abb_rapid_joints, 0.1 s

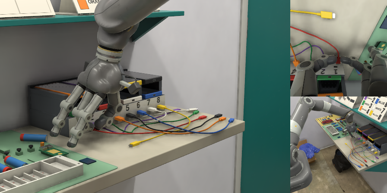R joints -61 63 -49 78 -108 -56 98, 670 390 31, 22 11 -97, -14 99 8, 8, tips 0 -17 159, 30 97 175, 0 14 160, -30 96 175. Torso joints 780. Camera -204 1061 352, 70 -68 -22, -70 -72 -1
MoveAbsJ [-61.5,63.2,-48.5,77.8,-108.1,-56.4,97.9], vmax, fine, tool0;
g_MoveTo 8.0;
Set_thumb [0.0,-16.9,158.6];
Set_index [30.3,96.6,175.3];
Set_middle [0.0,14.4,160.3];
Set_ring [-30.3,95.7,175.4];
Set_torso [780.0];

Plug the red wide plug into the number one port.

MoveAbsJ [-60.1,64.9,-48.4,75.6,-107.8,-56.4,99.4], vmax, fine, tool0;
g_MoveTo 0.0;
Set_thumb [0.0,-2.9,149.6];
Set_index [30.3,94.6,176.3];
Set_middle [0.0,-6.6,147.3];
Set_ring [-30.3,94.7,176.4];
